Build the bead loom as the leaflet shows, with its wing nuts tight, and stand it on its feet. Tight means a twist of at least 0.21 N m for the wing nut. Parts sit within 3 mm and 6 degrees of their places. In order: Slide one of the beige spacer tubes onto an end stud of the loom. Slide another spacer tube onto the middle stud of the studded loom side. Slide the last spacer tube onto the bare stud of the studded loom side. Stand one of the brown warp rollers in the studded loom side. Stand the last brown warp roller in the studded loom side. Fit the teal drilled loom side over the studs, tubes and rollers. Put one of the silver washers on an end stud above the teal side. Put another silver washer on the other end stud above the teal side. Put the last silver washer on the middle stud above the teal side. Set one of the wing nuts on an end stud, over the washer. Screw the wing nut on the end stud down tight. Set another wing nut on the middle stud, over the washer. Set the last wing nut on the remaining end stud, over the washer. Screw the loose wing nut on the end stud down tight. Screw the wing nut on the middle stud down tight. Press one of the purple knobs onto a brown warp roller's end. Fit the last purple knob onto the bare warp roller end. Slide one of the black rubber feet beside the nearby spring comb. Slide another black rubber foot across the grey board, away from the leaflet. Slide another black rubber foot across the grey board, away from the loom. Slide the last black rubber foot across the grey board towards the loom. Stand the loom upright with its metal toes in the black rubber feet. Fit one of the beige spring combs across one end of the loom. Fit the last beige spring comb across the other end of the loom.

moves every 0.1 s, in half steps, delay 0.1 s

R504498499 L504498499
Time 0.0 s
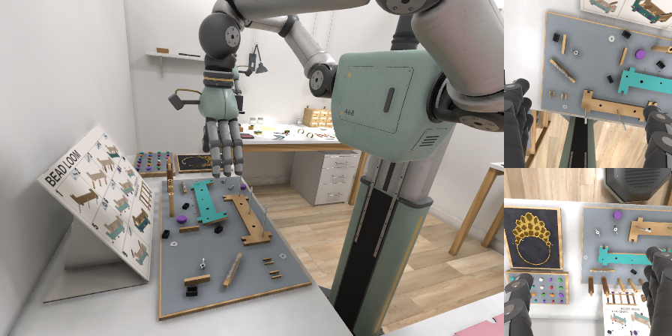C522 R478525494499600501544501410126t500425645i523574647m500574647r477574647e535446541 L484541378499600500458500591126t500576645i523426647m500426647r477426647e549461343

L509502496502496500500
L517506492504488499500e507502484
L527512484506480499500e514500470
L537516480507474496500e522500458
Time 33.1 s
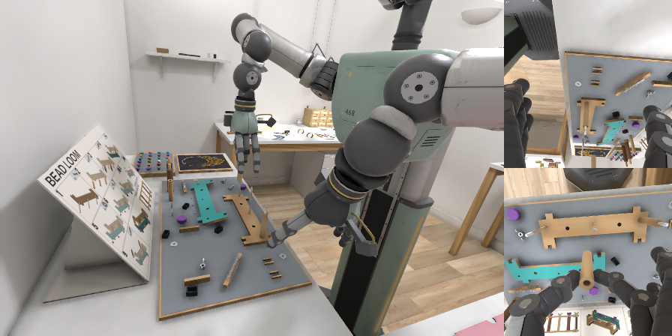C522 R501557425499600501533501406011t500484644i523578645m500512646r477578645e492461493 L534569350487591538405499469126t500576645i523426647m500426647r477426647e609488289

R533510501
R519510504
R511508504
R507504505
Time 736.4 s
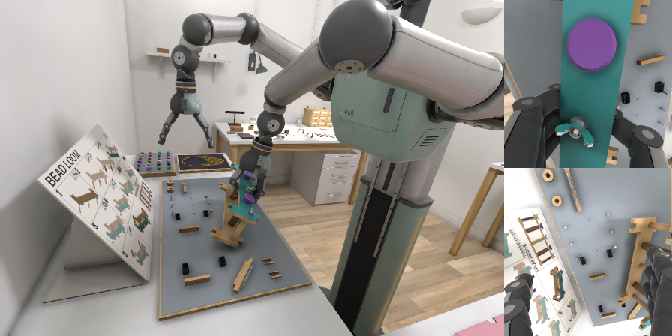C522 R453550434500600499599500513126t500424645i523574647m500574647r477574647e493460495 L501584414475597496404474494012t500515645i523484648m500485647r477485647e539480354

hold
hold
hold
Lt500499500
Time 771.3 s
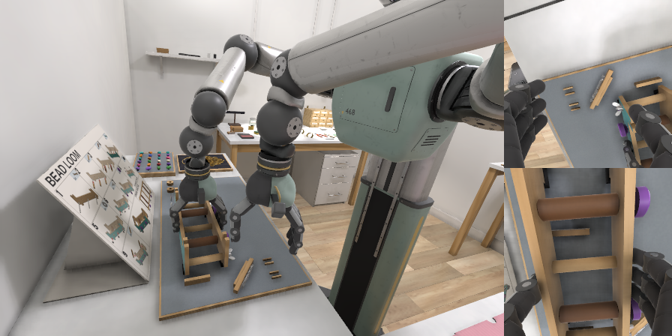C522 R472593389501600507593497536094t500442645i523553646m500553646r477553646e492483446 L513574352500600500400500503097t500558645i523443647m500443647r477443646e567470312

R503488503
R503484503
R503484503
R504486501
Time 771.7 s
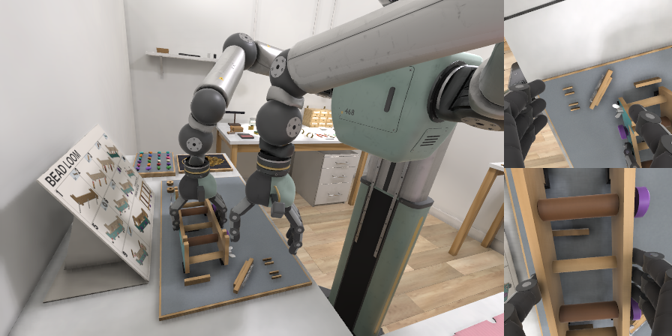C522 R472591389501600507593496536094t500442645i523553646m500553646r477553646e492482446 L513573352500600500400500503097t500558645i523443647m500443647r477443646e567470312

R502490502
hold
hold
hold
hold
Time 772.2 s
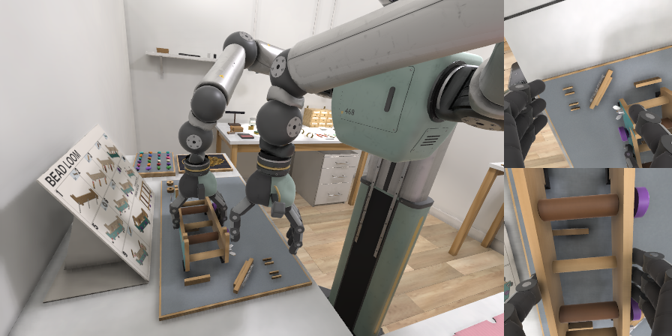C522 R472590389502600507593496536094t500442645i523553646m500553646r477553646e492481446 L513573352500600500400500503097t500558645i523443647m500443647r477443646e567470312

hold
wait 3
R501494506500500502500
R498494511501500506500
R494494520
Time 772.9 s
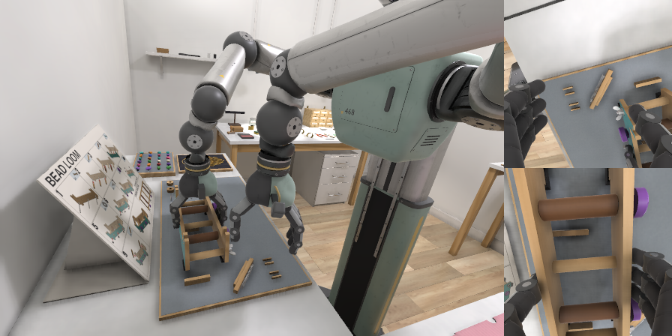C522 R472590390500600508593497535094t500442645i523553646m500553646r477553646e492481447 L513573352500600500400500503097t500558645i523443647m500443647r477443646e567470312

R492494530
R490494537e494490520
R488494539
R489496535
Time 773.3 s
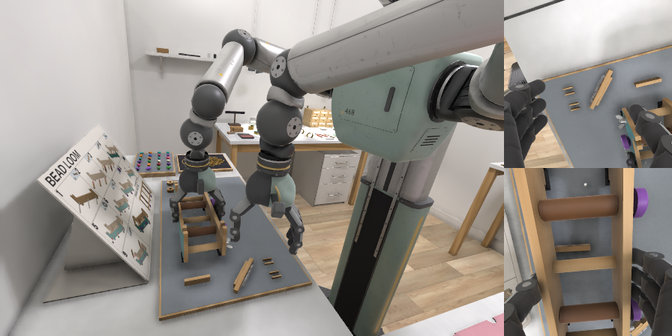C522 R469589397499600508593498536094t500442645i523553646m500553646r477553646e490479453 L513573352500600500400500503097t500558645i523443647m500443647r477443646e567470312

R493500532502500500500e492510520
R495504524e493518514
R497506515e493520508
R499504506
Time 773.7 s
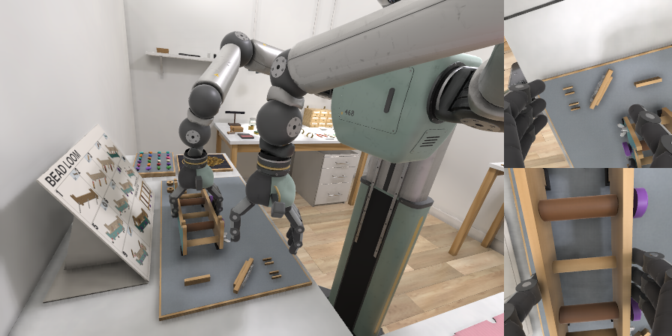C522 R468591402499600509593498536094t500442645i523553646m500553646r477553646e488480457 L513573352500600500400500503097t500558645i523443647m500443647r477443646e567470312

R502506502
R504504499
R502502502
R502500502
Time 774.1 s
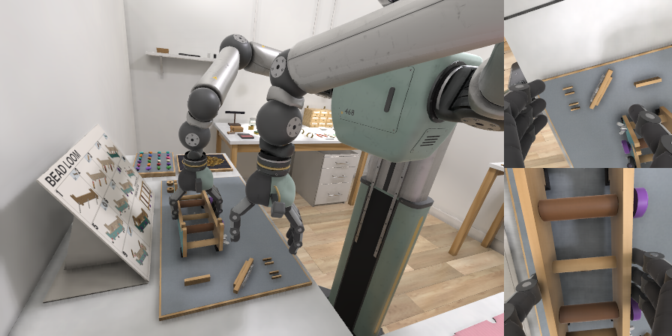C522 R468592402499600509593497536094t500442645i523553646m500553646r477553646e488482457 L513573352500600500400500503097t500558645i523443647m500443647r477443646e567470312

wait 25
Rm500486501
Rt500521501i500491501m500491501r500491501
Rt500506503i500503502m500502502r500502502
Rt500493501i500512501m500512501r500512501
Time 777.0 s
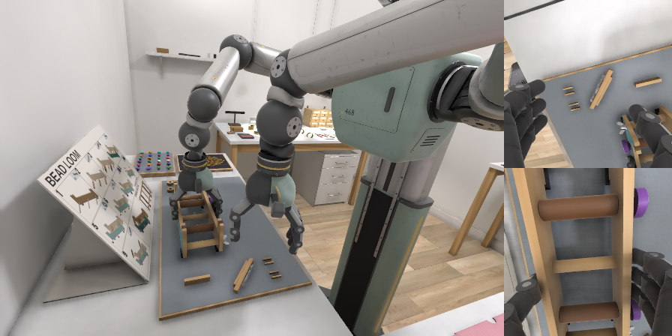C522 R468592402499600509593497536095t500442645i523554647m500554647r477554647e488482457 L513573352500600500400500503097t500558645i523443647m500443647r477443646e567470312

Rt500490500i500513500m500513500r500513500
Rt500488498
Rt500493499
hold
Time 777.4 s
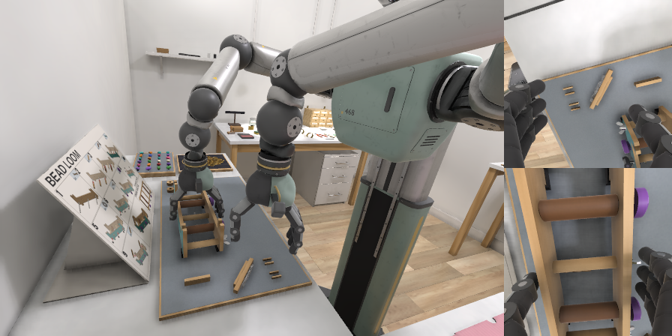C522 R468592402499600509593497536115t500433645i523566647m500566647r477566647e488482457 L513573352500600500400500503097t500558645i523443647m500443647r477443646e567470312

Rt500499500
hold
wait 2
R500496502
R500490502
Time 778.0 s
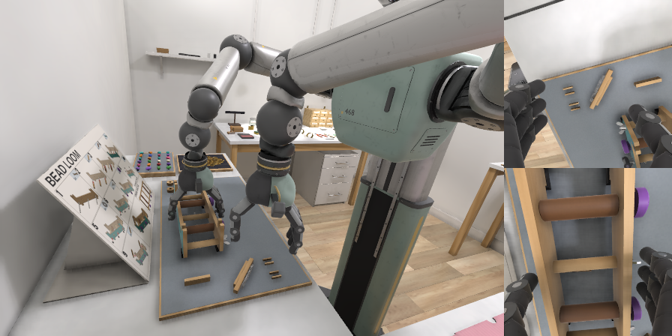C522 R468592402499600509593497536118t500431645i523567647m500567647r477567647e488482457 L513573352500600500400500503097t500558645i523443647m500443647r477443646e567470312

R500484502
R500476502
R500466502
R503458503
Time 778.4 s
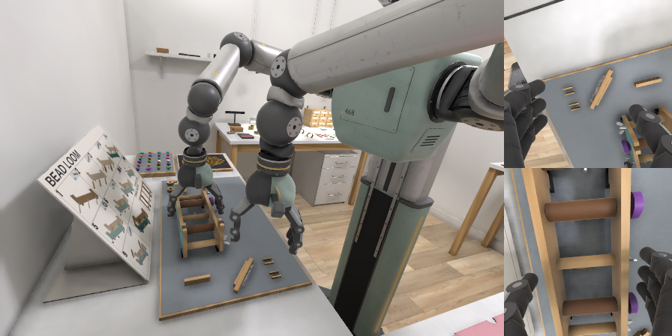C522 R467587402499600509593498536118t500431645i523567647m500567647r477567647e488479458 L513573352500600500400500503097t500558645i523443647m500443647r477443646e567470312

R503454503
R501464504
hold
hold
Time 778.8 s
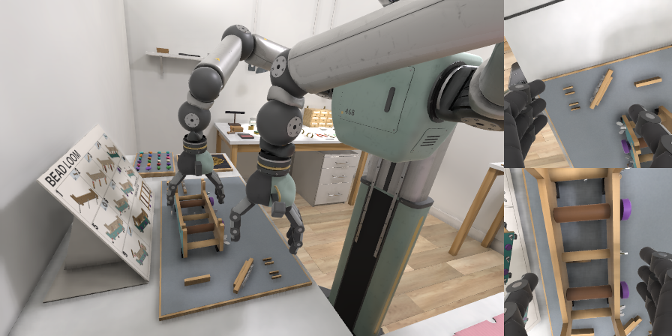C522 R467581403499600509593498536118t500431645i523567647m500567647r477567647e489475460 L513573352500600500400500503097t500558645i523443647m500443647r477443646e567470312

hold
R496484519496500499500t500504500i500498500m500498500r500498500
R491470541490500500500t500507500i500495500m500494500r500494500
R482462559486500501500t500510500i500491500m500491500r500491500
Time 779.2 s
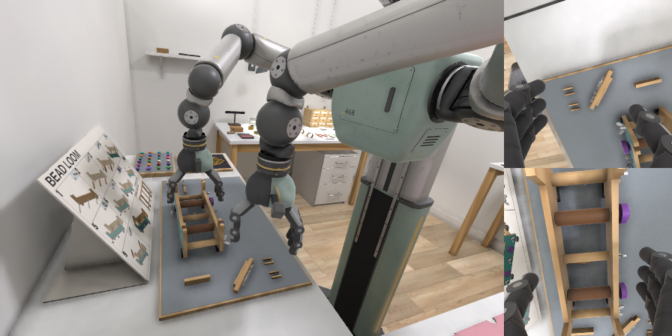C522 R466578406499600505593499536112t500434645i523564647m500564647r477564647e488473467 L513574352500600500400500503097t500558645i523443647m500443647r477443646e567470312

R477464573487500499500t500510500i500490500m500490500r500490500
R474476577t500508500i500489500m500489500r500489500
R474492575498500500500t500506500i500489500m500489500r500489500e503494563
R474500575t500506500i500489500m500489500r500489500e504496556
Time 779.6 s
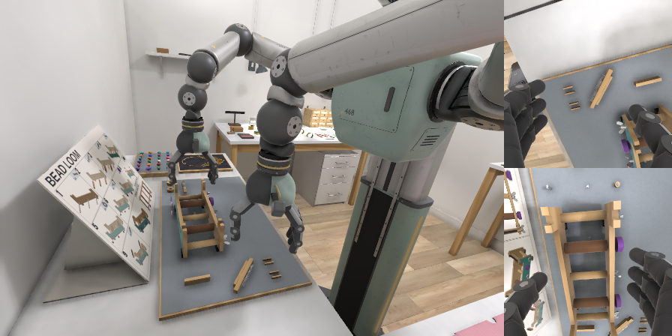C522 R461573420500600499593500536092t500443645i523553647m500553647r477553647e487471482 L513573353500600500400500503097t500558645i523443647m500443647r477443646e567470312

R470498578500500500500t500506500i500489500m500489500r500489500e506498556
R470496580t500508500i500489500m500488500r500488500e506506554
R468496581t500509500i500489500m500488500r500488500e504520556
R468502581t500510500i500488500m500488500r500488500e505522550
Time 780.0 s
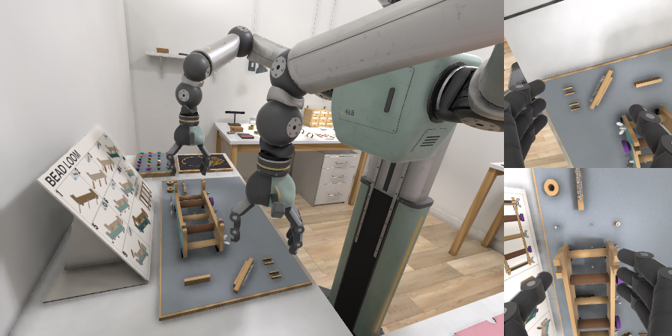C522 R454573437500600499593501536073t500449645i523540647m500540647r477540647e489471495 L513573353500600500400500503097t500558645i523443647m500443647r477443646e567470312

R468512579t500510500i500488500m500488500r500488500
R472526568t500509500i500488500m500488500r500488500
R476542558t500509500i500488500m500489500r500489500e497534525
R479554556t500510500i500494500m500494500r500494500e497546523
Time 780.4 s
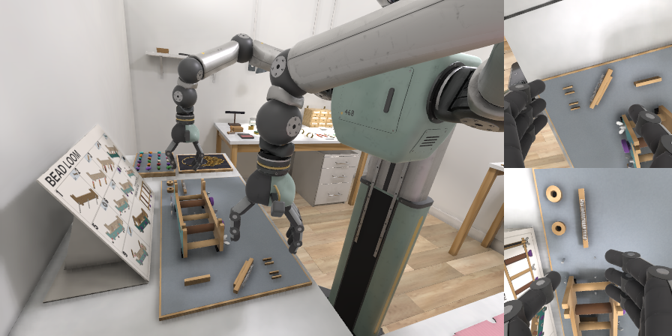C522 R447577453500600499593501536048t500460645i523527647m500526647r477526647e490475506 L513573353500600500400500503097t500558645i523443647m500443647r477443646e567470312

R479556556t500512500i500495500m500496500r500496500e498548521
R487548542t500512500e498546517
R493536524t500506500
R500532510t500506498i500496499m500496499r500496499
